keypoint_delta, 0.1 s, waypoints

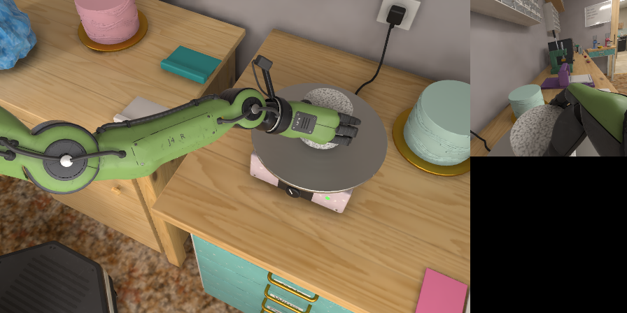R 183 645 518, 41 70 59, 87 -11 -48, 96, tips 15 -17 120, 21 101 126, 4 91 126, -12 92 122. Camera 827, 0 84 55, 100 0 0

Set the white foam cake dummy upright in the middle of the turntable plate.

R500504507511499493489502507t499506501i499495502m500496500r500500500
